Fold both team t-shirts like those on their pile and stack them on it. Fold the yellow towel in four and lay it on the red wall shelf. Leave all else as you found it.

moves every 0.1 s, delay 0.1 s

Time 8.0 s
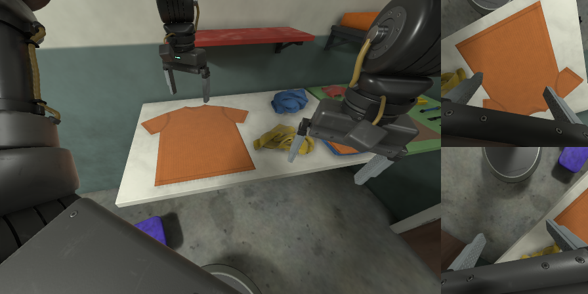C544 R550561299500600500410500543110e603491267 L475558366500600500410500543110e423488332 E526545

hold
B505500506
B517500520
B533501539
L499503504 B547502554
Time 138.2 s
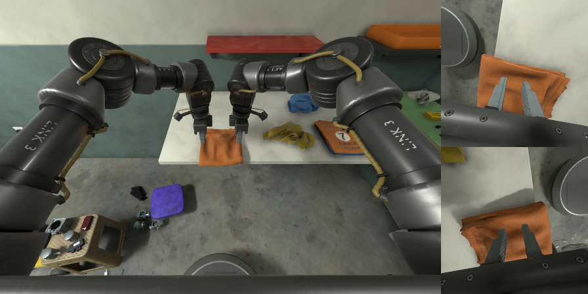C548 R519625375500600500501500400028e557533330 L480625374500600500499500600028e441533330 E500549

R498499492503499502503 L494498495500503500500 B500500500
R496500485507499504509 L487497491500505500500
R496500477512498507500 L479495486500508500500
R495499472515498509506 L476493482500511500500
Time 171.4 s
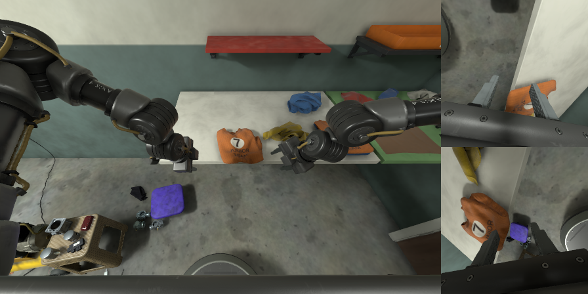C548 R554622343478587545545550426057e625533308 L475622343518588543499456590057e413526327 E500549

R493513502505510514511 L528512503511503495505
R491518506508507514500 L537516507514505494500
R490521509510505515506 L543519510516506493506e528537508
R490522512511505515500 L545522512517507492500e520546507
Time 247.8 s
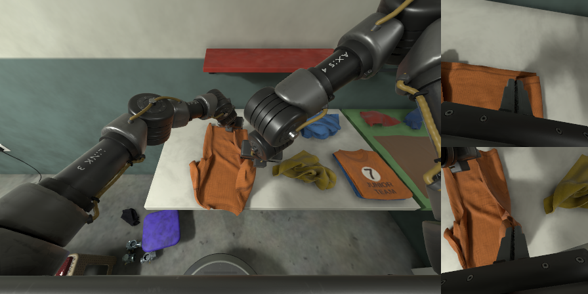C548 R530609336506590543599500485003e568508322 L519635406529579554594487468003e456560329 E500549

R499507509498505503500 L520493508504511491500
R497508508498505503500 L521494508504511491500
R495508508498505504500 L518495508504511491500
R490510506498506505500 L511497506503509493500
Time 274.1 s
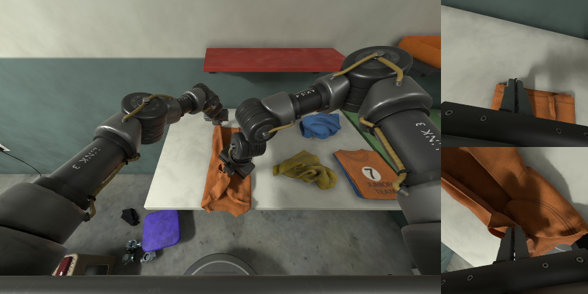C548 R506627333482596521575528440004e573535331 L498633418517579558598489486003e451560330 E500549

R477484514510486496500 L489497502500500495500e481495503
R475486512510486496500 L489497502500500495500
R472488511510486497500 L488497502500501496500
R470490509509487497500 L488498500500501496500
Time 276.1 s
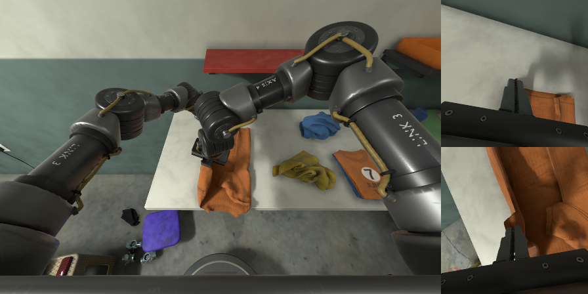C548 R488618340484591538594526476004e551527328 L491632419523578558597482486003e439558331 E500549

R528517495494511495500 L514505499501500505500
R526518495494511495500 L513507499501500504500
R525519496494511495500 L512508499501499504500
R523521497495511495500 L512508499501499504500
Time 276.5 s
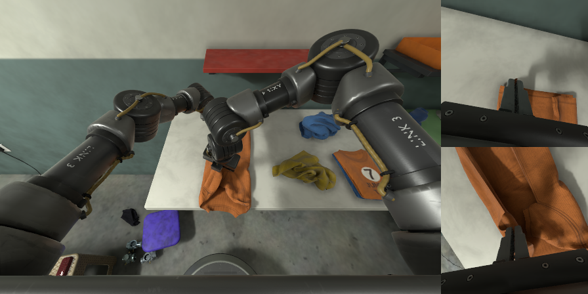C548 R499625338494595532590518461004e554530330 L496634418518579558598489486003e449559330 E500549

R521523497496510496500e501512502 L513510498501500505500
R520523497497509496500 L512512497501500505500
R515520497498507497500 L509511497
R510515498498505498500 L505507498500500503500
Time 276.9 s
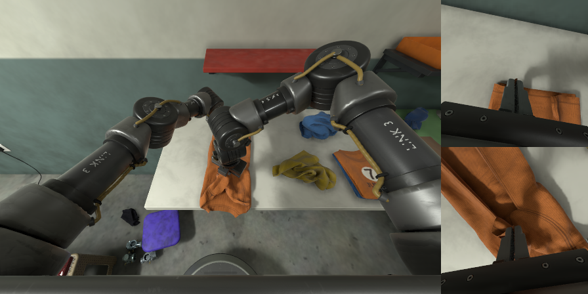C548 R508633336504596526585511448004e555535330 L501638418513580559599495486003e459563328 E500549

R504508500 L501504499500500502500
R501503500500501499500
hold
hold
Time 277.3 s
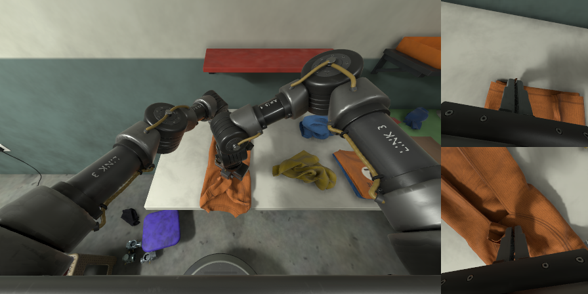C548 R510637336507597524583508444004e555538331 L502640417511580559599497486003e463565326 E500549

hold
R501500499500500500514 L502500501500500500515
R502500499500500500509 L505500501500500500510
R503500498 L507501499
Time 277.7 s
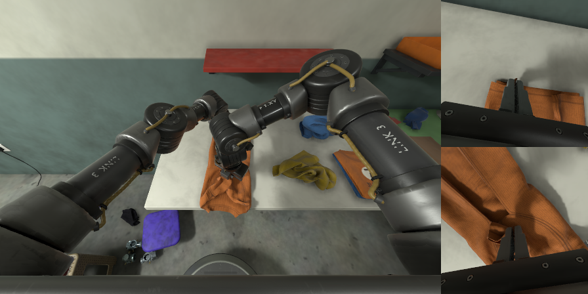C548 R510637336507597525583508444004e555538331 L502640417511580559599497486003e464565326 E500549

R504500497499501500504 L506500498500500500510
R506499496499502501500e505496500 L504499498
R507496497499503501512e505490499 L502495497499499499512
R509485497498506501500 L500485494498498498500
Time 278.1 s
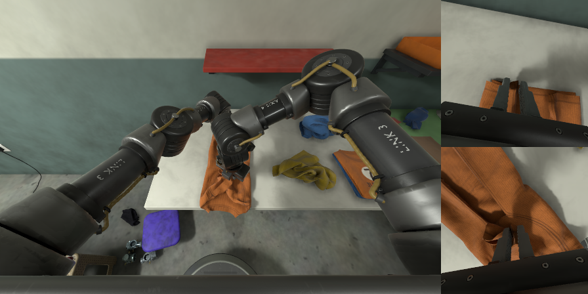C548 R512637335507597524582508443013e556538331 L504640417511580559599497486022e467566324 E500549

R508474497497509501504 L497472492498497496504
R508467498497511502500e512468494 L495464491498498496500
R508469498497511502500e509464492 L493466489498497496500
R508478497496512502500 L492474486495494496500
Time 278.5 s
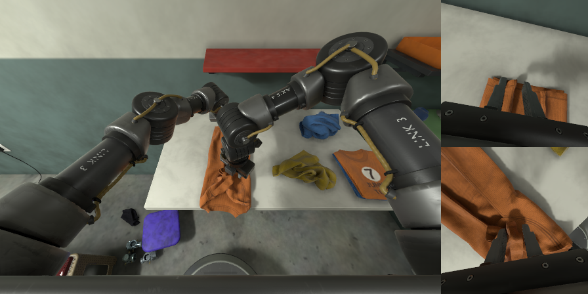C548 R515630334507597521577508436029e560530330 L504633415512581558599493489029e457557329 E500549

R509489496496513502504 L490482482492490495504
R509496497495514502500 L486489477489488495500
R509497498496514503500 L480492472488486495500
R509498497496515503500 L474494466488485495500
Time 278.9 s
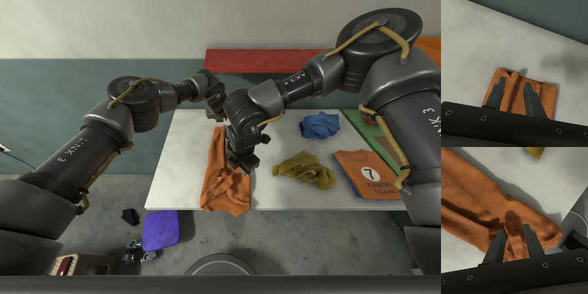C548 R518623333508599514563506423033e564523328 L500623408511585552599486501033e449550331 E500549

R509498496496514503500 L470496462488485496500
R510498497496514502500 L469498460488486496500
R509499498496512502503 L470499461489487496503
R508500499497510502500 L475499468491489497500e471493499
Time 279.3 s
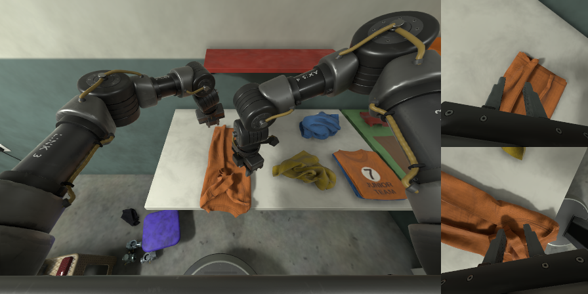C548 R522622332506600508547504412033e571524328 L489621394508591540596482523033e435547332 E500549

R505500500498507502500 L482500478493492498500e480490498
L491500488e492491499
R501500500 L496500495e495496499
Le501497500
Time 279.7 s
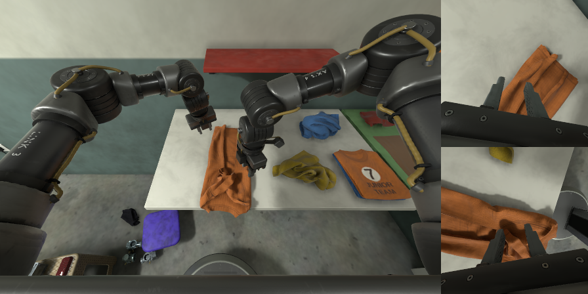C548 R524622332504600504537502407036e576525328 L482621385507594533592481535036e426545332 E500549

hold
hold
hold
hold
B496500500
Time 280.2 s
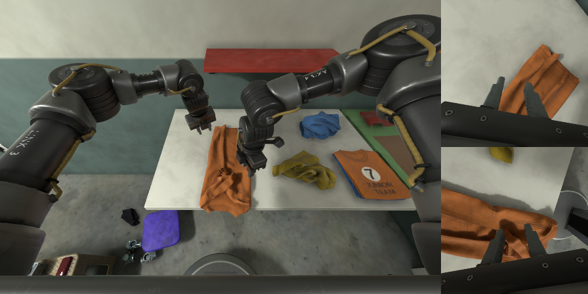C548 R524622332504600504537502407036e575525328 L481621384506594532592482535036e426544331 E500549

B483500500
B467500500
B456500500
B457500500
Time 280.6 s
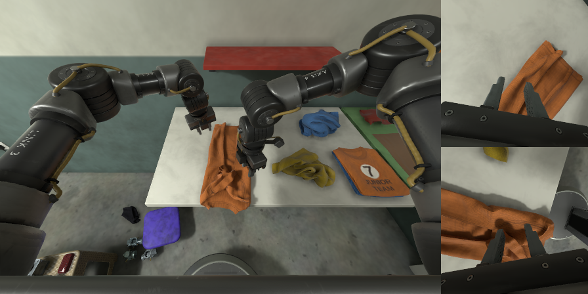C548 R524623331504600503537501407036e576525325 L481622383506595531592482535036e426544328 E500549

B467500500
B483500500
hold
hold
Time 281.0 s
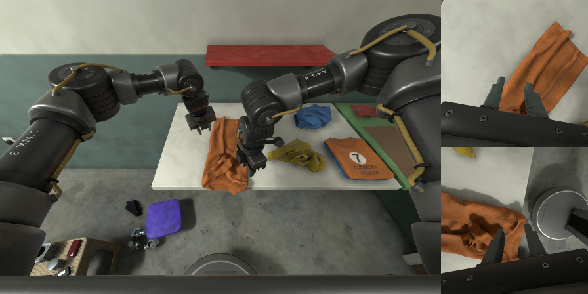C547 R524621333504600505537503407036e575525331 L482619385506594533592481535036e426544335 E500549

hold
hold
hold
hold
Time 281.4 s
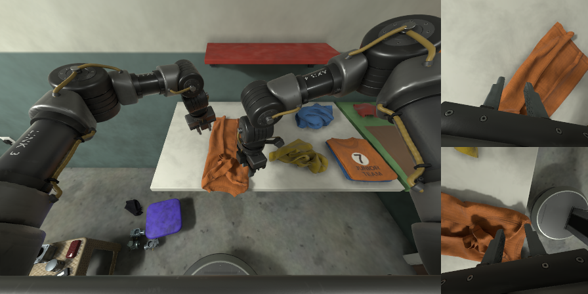C548 R524622332504600504537502407036e576525328 L481621384506594532592482535036e426544332 E500549

hold
hold
hold
hold
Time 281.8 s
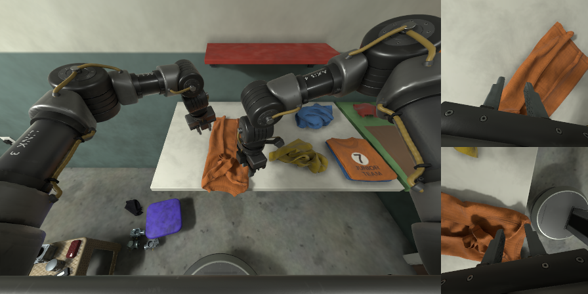C548 R524622331504600504537502407036e575525327 L481621384506595532592482535036e426544331 E500549

R500500499500501500500 L500501493499496499500
R500502500500503500500 L500503486498492499500e499499500
R499503499501504501500 L500505477497487498500e497493499
R498503497501505501500 L500504471497483497500e498490499
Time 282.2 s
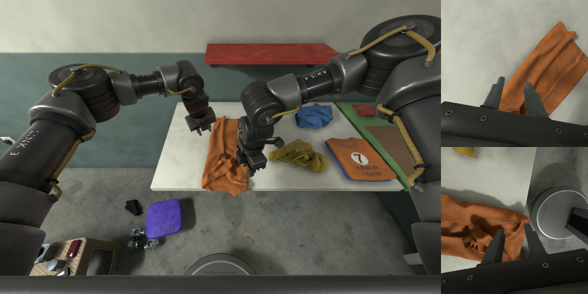C548 R524622332504600504536502407036e575525328 L482622382506595531590481540036e426544331 E500549

R498503496501506501500 L501504468496481497500e500490499
R498504497501506501500 L501505468496481497500e501490499
R498504498502506501500 L502506469496481497500e503490499
R499504498501506501500 L503506469496481497500e504490499
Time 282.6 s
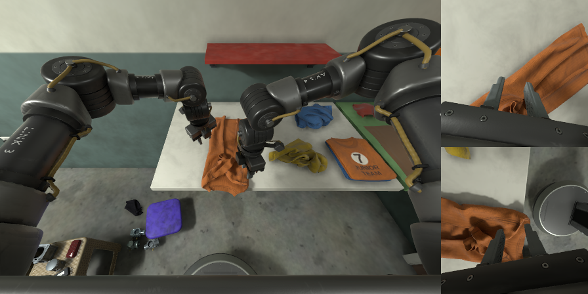C548 R524624331503600505529504404036e575526329 L482623370502596528577480560036e426540331 E500549

R498503498501506501500 L503503468495481497500e506489499
R498504497501506502504 L502502468495481497504e506488499
R498504497502506502500 L502502468496480497500e505489499
R499504498501506501500 L501504468496481497500e505491499
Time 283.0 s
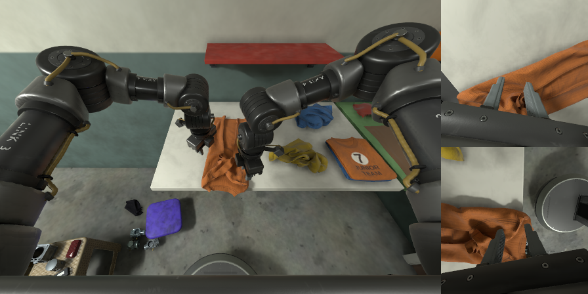C548 R523625330502600506521506402036e575528329 L483625358500597523558481579037e428536331 E500549

R499504498501506501500 L501504468496481497497e504494499
R498504498501506501500 L501505469495481497500e504495499
R498504497501506501500 L501505469495481497500e503499500
R499504497501506501500 L502505469496481497500e504497500
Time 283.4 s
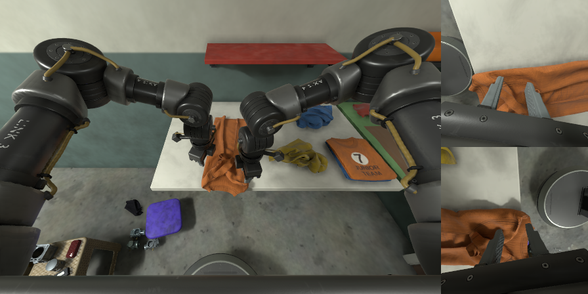C548 R522627329501600508512508401040e575529329 L483626346499598518535483592039e429533330 E500549

R499504497501506501500 L502504469496481496500e505494499
R498504498502506501503 L502504470496481497500e503496500
R498503498501505501500 L502502476496485497500e501500500
R499502499501503501497 L501503483497489498500
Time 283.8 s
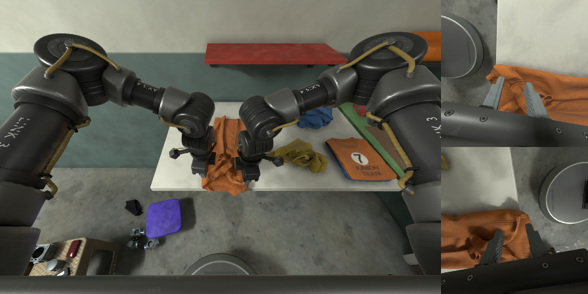C548 R522629328500600510504510401041e574531330 L484628334499599513510487599037e431532330 E500549

R500501500500502500500 L500502491
R500500500
R500500499500500500500
hold
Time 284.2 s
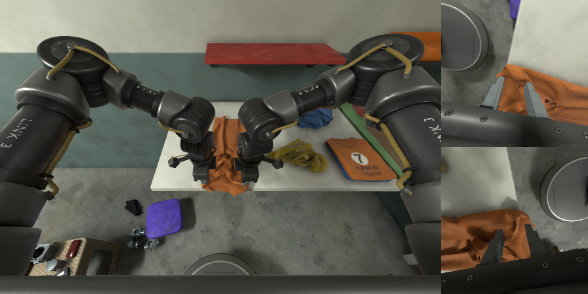C548 R522629328500599510501510401037e574532330 L484629329500599510500490599037e431533330 E500549

R500500500
hold
hold
hold
R500505498 L499505499
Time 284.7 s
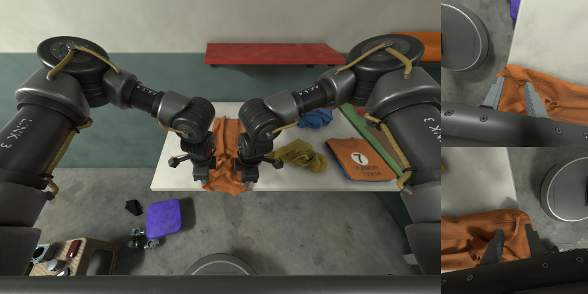C548 R522629328500599510501510401038e574532330 L484629329500599510500490599037e431533330 E500549

R501511496500500500504 L498511498
R502518495 L498519498
R503521496 L499523497
R503524496 L500525496
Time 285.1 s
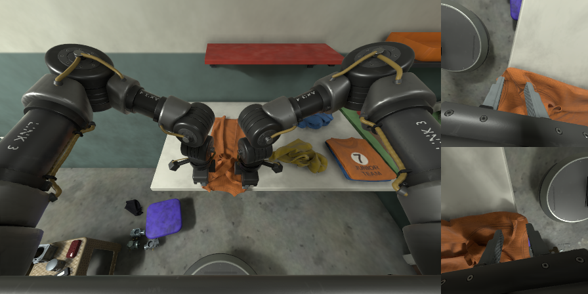C548 R522633327500599510501510401042e574535330 L484633329500599510500490599037e431536331 E500549

R503524496 L500524496
R503521496 L499520496
R502516498500500500490 L499514497500500500493
R501510501 L499508499
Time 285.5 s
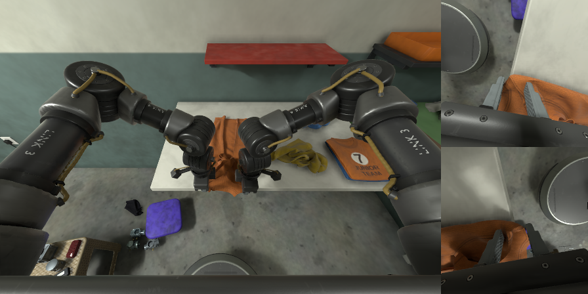C548 R523643325500599510501510401042e574543331 L483643327500599510500490599037e432543332 E500549

R500504502500500500482 L500503501500500500486
R499501504 L500500503
R499500505500500500492 L500499504500500500492
R499499505 L499499506
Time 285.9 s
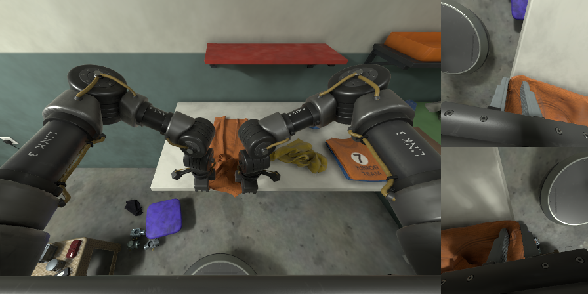C548 R523645326500599510501510401017e574545331 L483644328500599510500490599017e432545332 E500549

R500499505500500500493 L499499506500500500494
R500499505 L500499506
R500500506500500500495 L500499505500500500495
R500500506501500500495 L500500506
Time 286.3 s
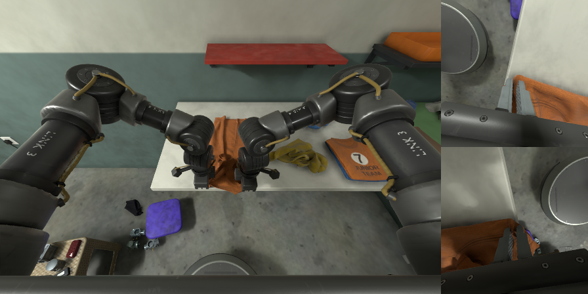C548 R523644328500600510501510400004e574545332 L483644330500599510500490599004e431545332 E500549

R500501504 L500500505
R500500502500500500500 L500500503
R500499501500500500500 L500499501
R500492501501500500490 L500493501502500500490
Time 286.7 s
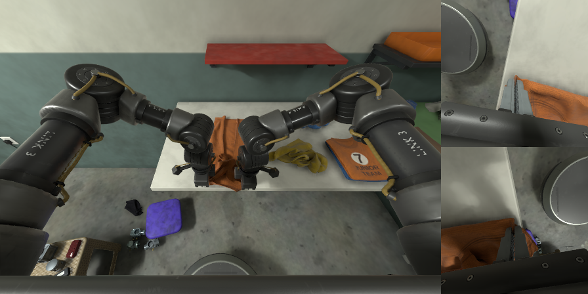C548 R523644329500599510501510401004e575545331 L483644332500600510500490600003e431545332 E500549

R500483500503500500500e498483499 L501484501503500500500e501484499
R499472500504500500500e499473498 L501473500504500500500e501475498
R499465499504500500500e499468496 L501465498504500500500e500470497
R499462497 L501462496e500468495
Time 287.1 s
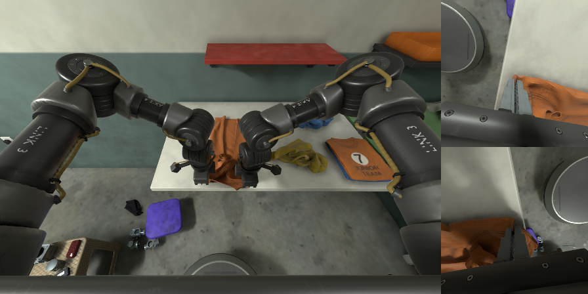C548 R523637329500599514501514401003e574539331 L483637332500599514500486599003e431540331 E500549

R501462496 L500463494
R501462493 L500464493
R501462491 L500463492
R500463489 L500463491e499462489
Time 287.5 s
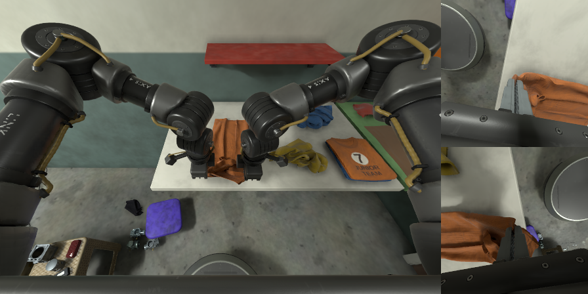C548 R523622327500599515501515401003e575527328 L483622330500599516500484599003e430528329 E500549

R500464489499500500500 L499464488499500500500e501458486
R499465488498500500500 L499466484498500500500e499463486
R499467486497500500500 L500467481497500500500e496470487
R498467482 L499468480497500500500
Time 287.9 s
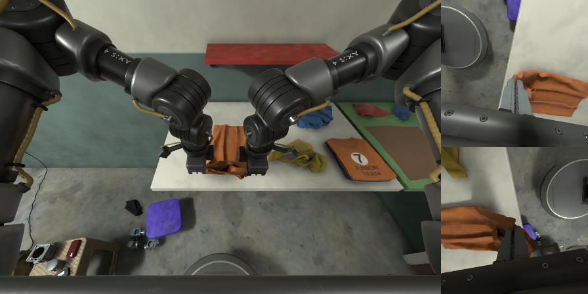C548 R523608323500599514501514401003e577515325 L483608325500599514500486599003e430513325 E500549

R498469479497500499500 L498470480497500500500
R499475481 L498476482
R500483486498500500500 L498483486498500500500
R501492493 L499491493
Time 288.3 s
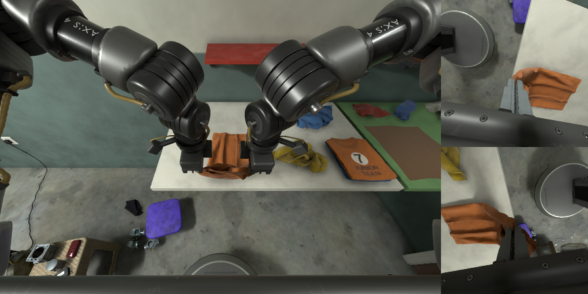C548 R522597316500599511501511401003e578505320 L483597317500599511500489599003e428504320 E500549

R501497498
R500500500
hold
hold
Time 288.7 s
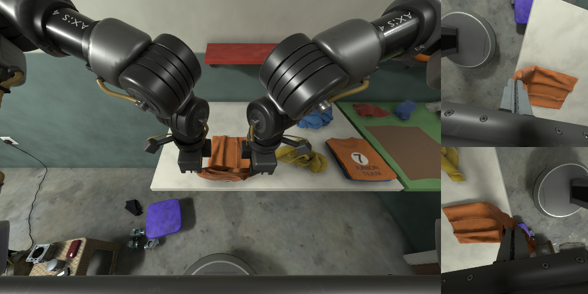C548 R522595315500599510501510401003e578504319 L482596316500599510500490599003e427502319 E500549

hold
hold
hold
R500494497 L500493497
R501487495 L500487496
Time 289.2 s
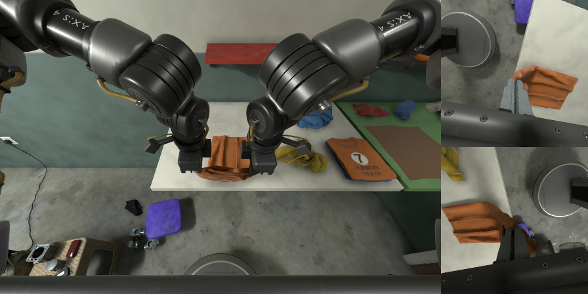C548 R522595315500599510501510401003e578504319 L482596316500599510500490599003e427502319 E500549

R502483500499500500500 L501483500499500500500
R504485509497500500500 L503485507498500501500
R505491520496500500500e511497496 L506491518497500500500
R506499527e506497496 L506499526497500500500
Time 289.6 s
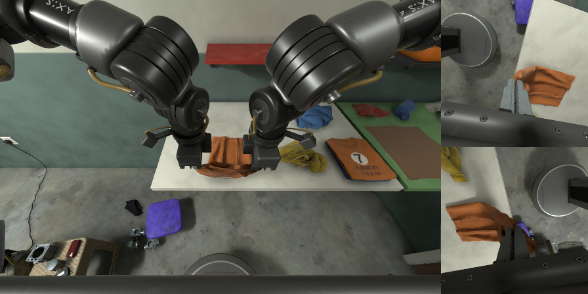C548 R523590315500600509501509400003e581501317 L483590317500600509500491600003e426499317 E500549

R505503525498500499500e503497497 L504503525
R502503518e500497498 L502503519499499500500
R501501508e499498499 L501501509
Re500498499 L501500503500500500500
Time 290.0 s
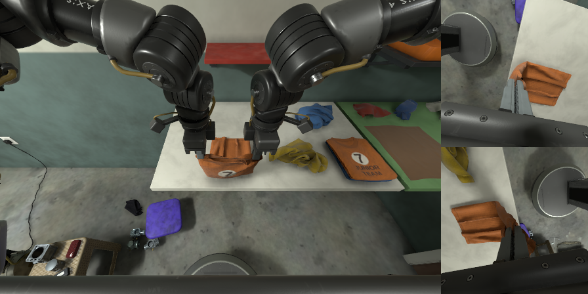C548 R525590324500600505501505400003e583500315 L485590325500600505500495600003e426501318 E500549

hold
R500500500
hold
hold
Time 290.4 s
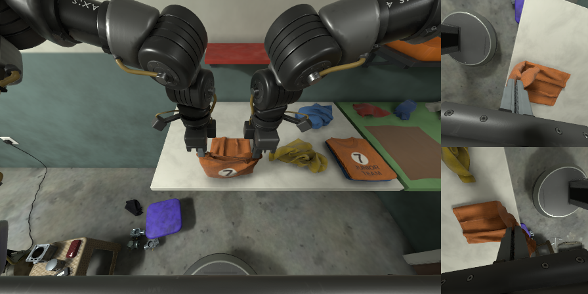C548 R525590325500600505501505400003e582499315 L485590326500600505500495600003e427501318 E500549

B503500500
B513500500
B529500500
B544500499
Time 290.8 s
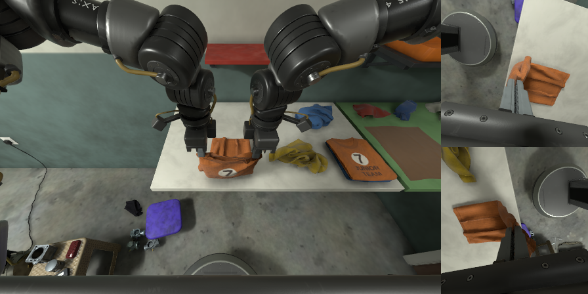C547 R525590325501600506501506400003e582499317 L485590326500600506500494600003e427501320 E500549

B552500499
B551500499
B542500500
B527500499
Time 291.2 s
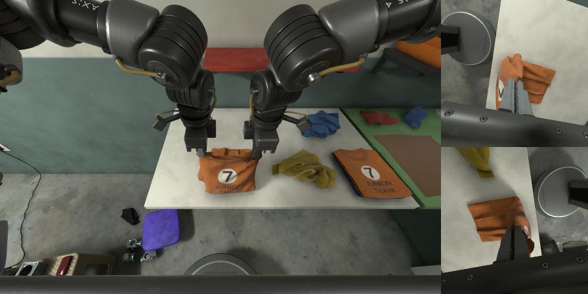C548 R525590324500600505501505400003e582499317 L485591326500600505500495600003e427501320 E500549

hold
hold
hold
hold
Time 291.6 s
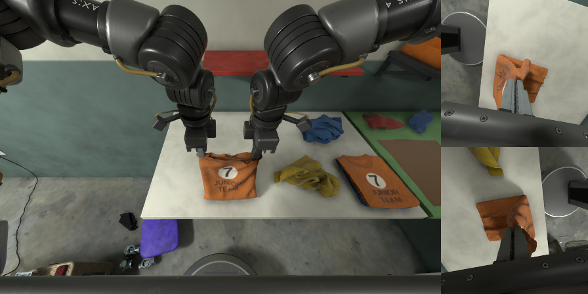C548 R525590325500600505501505400003e582499315 L485590326500600505500495600003e427501318 E500549

hold
hold
hold
hold
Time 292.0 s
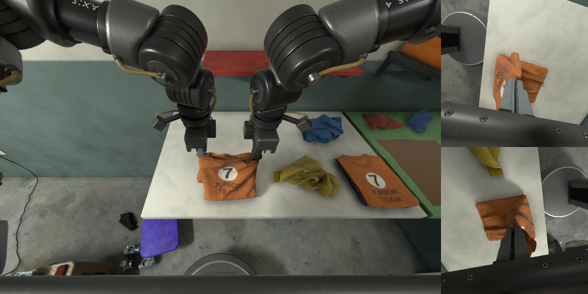C548 R525590324500600505501505400003e582499315 L485590326500600505500495600003e427501318 E500549

hold
hold
hold
hold
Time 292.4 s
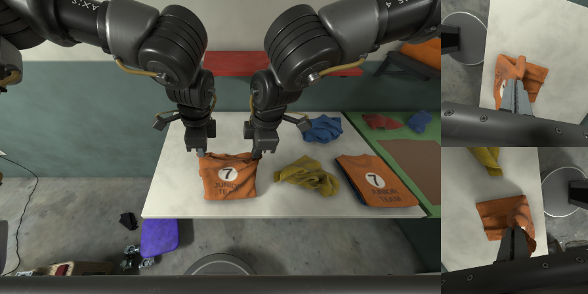C548 R525590325500600505501505400003e582499316 L485590326500600505500495600003e427501318 E500549

hold
hold
hold
hold
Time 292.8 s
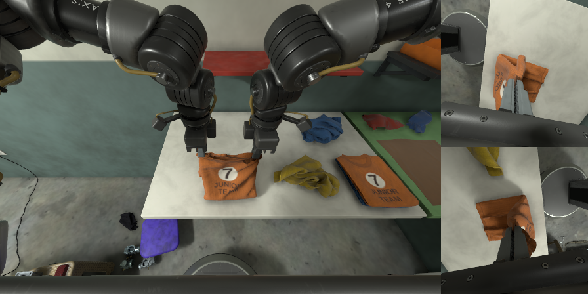C548 R525590325500600505501505400003e582499315 L485590326500600505500495600003e427501318 E500549

hold
hold
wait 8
R501501501 L501501501500504499500
R503502501500500501500 L503502502501508498500
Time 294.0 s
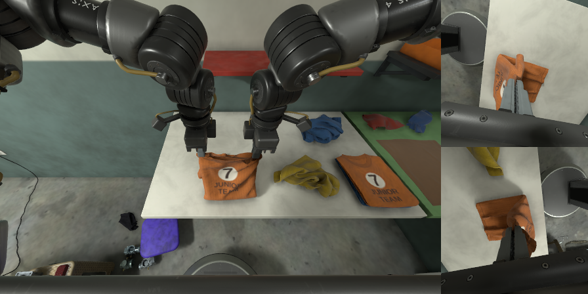C548 R525590325500600505501505400003e582499315 L485590326500600505500495600003e427501318 E500549

R505504503499500502500 L506503503502513497500
R506505504499500502500 L508504504502516497500
R507506505499500502500 L509505504502518496500
R507506506499500502500 L509505505502518496500
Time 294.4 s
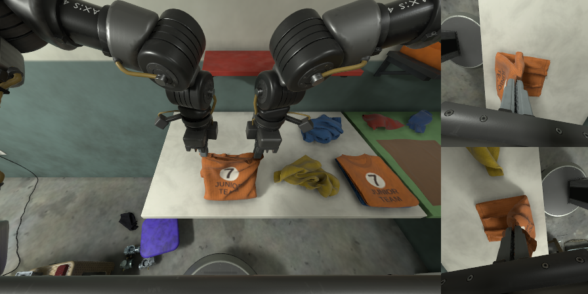C548 R527592326498600504501504400003e585501316 L487592327505600507517492598003e426503319 E500549

R507505505499500502500 L508505505502518496500
R506504505499500502500 L508505505502518496500
R506504504500500502500 L508506504502518496500
R506504505500500502500 L508506504503519496500
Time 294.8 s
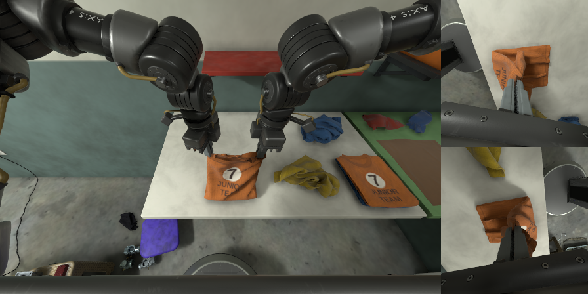C548 R529594328496600503500503400003e590504316 L491594329512599507540489591003e424506320 E500549

R506504504499500502500 L508505504503519496500e495505502
R506505505499500502500 L508505504502518496500e495505502
R506505504499499502500 L508505504502518496500
R506505505499499502500 L508505504502518496500
